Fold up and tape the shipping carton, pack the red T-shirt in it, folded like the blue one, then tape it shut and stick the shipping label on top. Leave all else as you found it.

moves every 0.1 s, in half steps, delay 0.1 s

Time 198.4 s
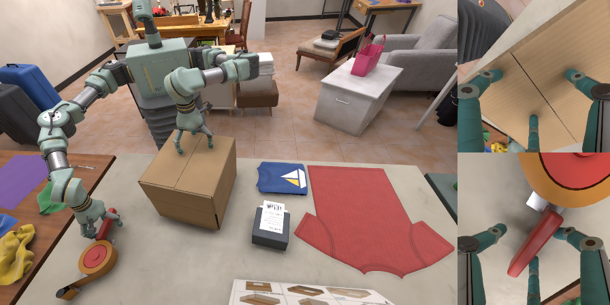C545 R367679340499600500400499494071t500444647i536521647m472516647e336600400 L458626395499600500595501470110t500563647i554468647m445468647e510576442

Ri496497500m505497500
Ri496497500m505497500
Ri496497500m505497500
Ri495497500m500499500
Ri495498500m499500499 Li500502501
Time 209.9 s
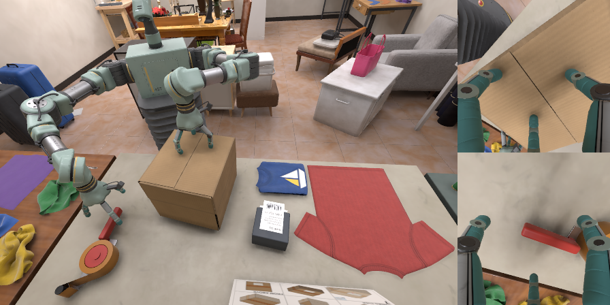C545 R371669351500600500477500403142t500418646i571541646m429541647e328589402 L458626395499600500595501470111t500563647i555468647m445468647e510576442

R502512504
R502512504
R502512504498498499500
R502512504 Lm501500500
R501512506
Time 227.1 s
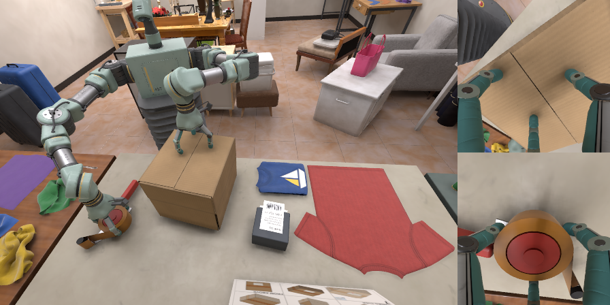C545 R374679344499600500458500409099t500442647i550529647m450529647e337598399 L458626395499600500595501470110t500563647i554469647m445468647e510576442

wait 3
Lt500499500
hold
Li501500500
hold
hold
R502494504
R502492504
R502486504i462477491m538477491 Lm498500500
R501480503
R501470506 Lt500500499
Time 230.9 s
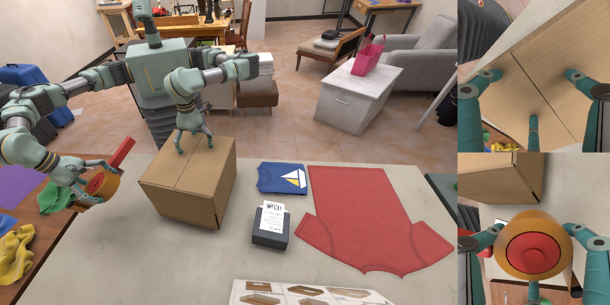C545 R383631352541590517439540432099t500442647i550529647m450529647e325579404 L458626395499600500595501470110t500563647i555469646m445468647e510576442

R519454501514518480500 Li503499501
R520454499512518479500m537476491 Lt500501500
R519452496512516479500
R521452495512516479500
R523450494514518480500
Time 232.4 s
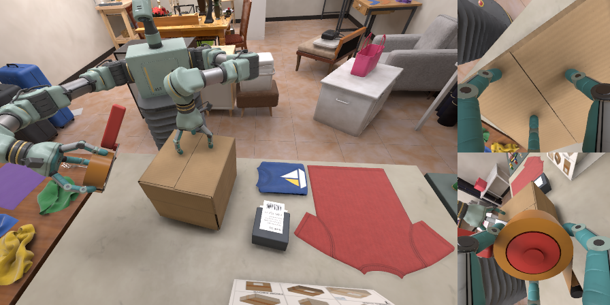C545 R400601345582556514448582474099t500442647i550529647m450529647e329581402 L458626395499600500595501470112t500563647i556468646m444468646e510576442

R532462485512518479500 Lt500501501
R535466485512518479500 Li501499500
R535468485512518479500
R535474485512518479500m537475491
R535478485512518479500 Lt500498500i496502501m503501500
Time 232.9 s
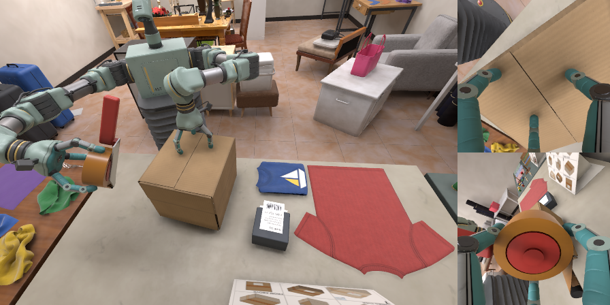C545 R406595341590543507458590487099t500442647i550529647m451529647e330583402 L458626395499600500595501470112t500564647i556468646m444469647e510576442

R536480483512518479500 Lt500494500i491505501m508504501
R537484484512518479500e509518494 Lt500493500i489506501m509505501
R539488485512516479500 Li490506501
R539492485512516479500 Lt500495500i493504501m508504501
R543500483511516481500 Lt500498500i497502500m505503500
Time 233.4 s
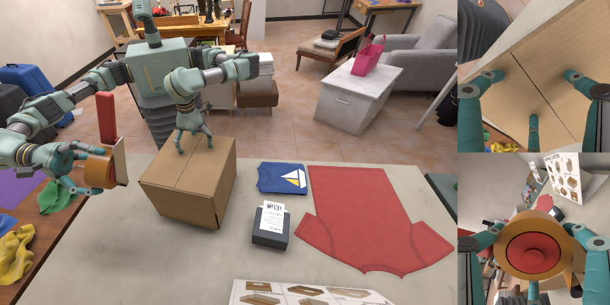C545 R415591336596527498473596501099t500442647i550529647m451529647e331588401 L458626394499600500595501470105t500561647i552470647m447469647e510576442

R548504479510516482500 Lt500499500i499501500m503501500
R554508474510516482500m536474490 Lm502501500
R558510472510516482500 Lt500501500i500500501m501500500
R558514472508516481500
R557516473507516483500 Li501499500
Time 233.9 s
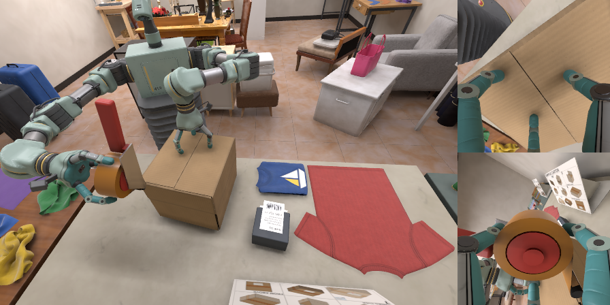C545 R426593330598515488486598511099t500442647i550529647m450529647e337595399 L458626394499600500595501470105t500561647i552470647m447470646e510576442

R553518476507514483500 Lm500500501
R548518479507514486500
R543520483507512486500 Lt500502500
R535520488507512486500 Li502499500m500499500
R529522493506512487500
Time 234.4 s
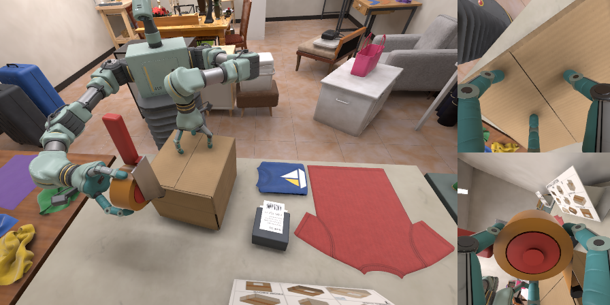C545 R436598325598505479499598518099t500442647i550529647m450529647e345602398 L458626394499600500595501470105t500561647i552470646m447469647e510576442

R523522499505510489500
R519526504505506493500
R514532505
R511536505502502497500
R509540504
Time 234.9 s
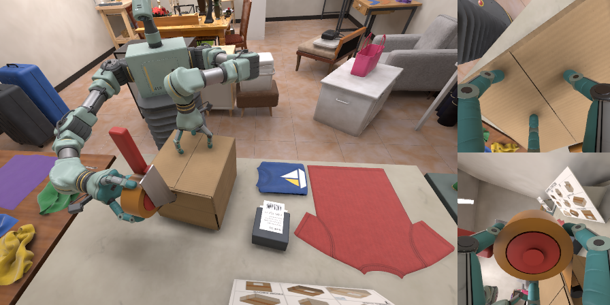C545 R440604324597501475504598520099t500442647i550529647m450529647e347608399 L458626394499600500596501470106t500561647i552470646m447469646e510576442

R509542504503500499500
R507538505
R507534505503500499500
R504528505
R502524504
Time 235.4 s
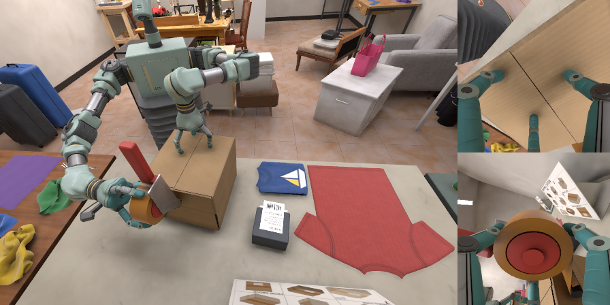C545 R441613324597500475505597522099t500442647i550529647m450529647e349614400 L458626394499600500596501470106t500561647i552470646m447469646e510576442

R502518504
R502510504
R502506504
Rt500531496m535474491
hold
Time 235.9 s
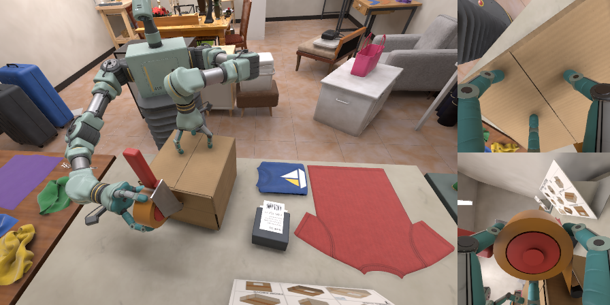C545 R441617323597500475505597522099t500442647i550529647m450529647e350616400 L458626394499600500596501470106t500561647i552470646m447469646e510576442

hold
hold
hold
R501496506
R502494508
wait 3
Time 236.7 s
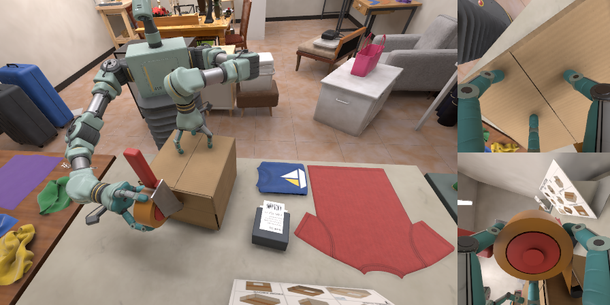C545 R441617324597500475505597523099t500442647i550529647m450529647e350616400 L458626394499600500596501470106t500561647i552470646m447469646e510576442

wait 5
R501496506
R500496507
R502496508
R502496508
R502496508
R502496508
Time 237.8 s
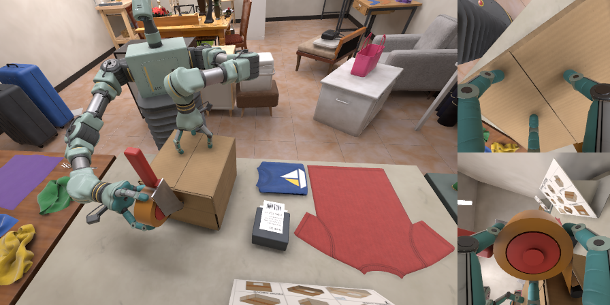C545 R442617325597500475505597522099t500442647i550529647m450529647e349617400 L458626394499600500596501470106t500561647i552470646m447469646e510576442

R502494508
R502494508t501532495m534474491
R502496508
R500496510
hold
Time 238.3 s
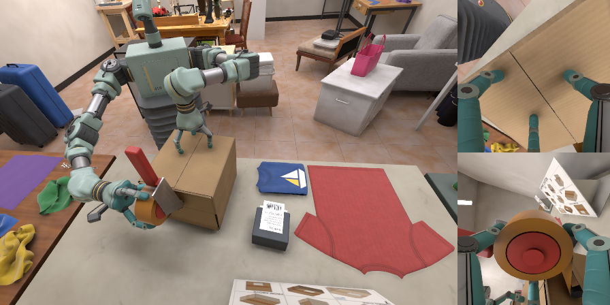C545 R442617325597501475505597522099t500442647i550529647m450529647e348617401 L458626394499600500596501470106t500561647i552470646m447469646e510576442

R502496508t501531496
R502496508501500498500
R503496509
hold
R503494509
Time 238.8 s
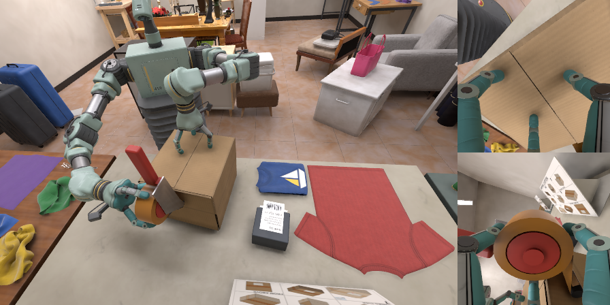C545 R442617326597500474506597522099t500442647i551528647m451529647e347618401 L458626394499600500596501470106t500561646i552470646m447469646e510576442

R503496509
R502496511
R502496511t501530496m532472491
R504496512
hold
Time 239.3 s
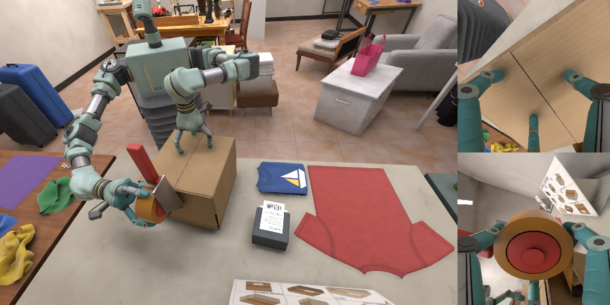C545 R442617327597500474506597522099t500442647i552527647m452529647e346618401 L458626394499600500596501471106t500561646i552470646m447469646e510576442

R504496512
hold
R504498512t501531496i460478491m530472491
R502496504
R503496502503498499500
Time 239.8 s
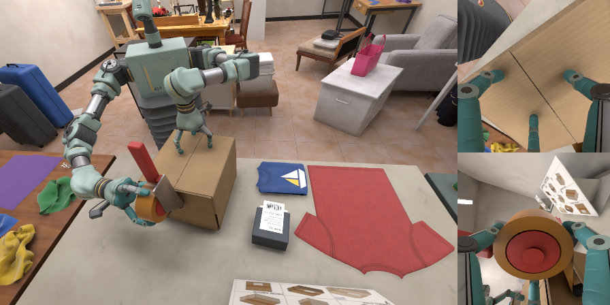C545 R441617328597500474506598521099t500441646i552527647m452529647e345619401 L458626394499600500596501471106t500561646i552470646m447469646e510576442

Rt501531496i460479491m529471491
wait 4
Rt501531496i460479490m529470491
hold
hold
hold
R504496508
R505496511
hold
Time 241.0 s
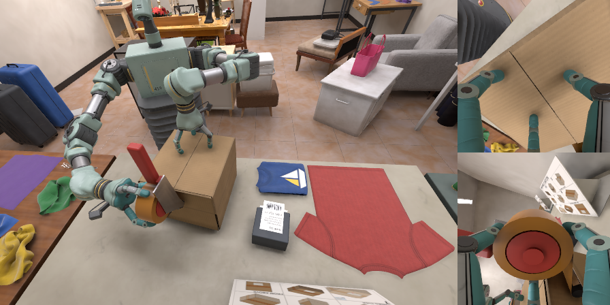C545 R442617327597500474505598521099t500441646i551527647m452528646e346618401 L458626394499600500596501471106t500561646i552470646m447469646e510576442

R505496513t501531496i460480491
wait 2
Rt501531496i459481491m528469491
hold
R506494509t501532496
R506492509t501532496
R506488509t501532496
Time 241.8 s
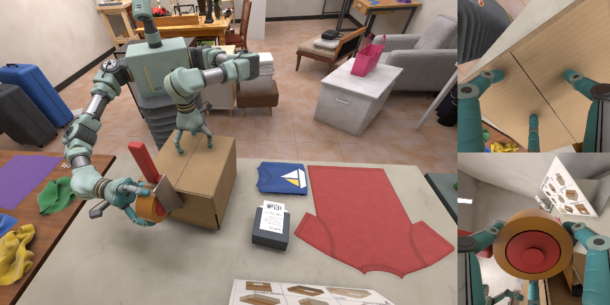C545 R442617328597500474505598520099t500441646i551527647m452528647e345618401 L458626394499600500596501471106t500561646i552470646m447469646e510576442

R504484508t501531496
R504482508t501531496m527469491
R505482511t501531496
R505480511t501531496
R505480511t501531496i459482490
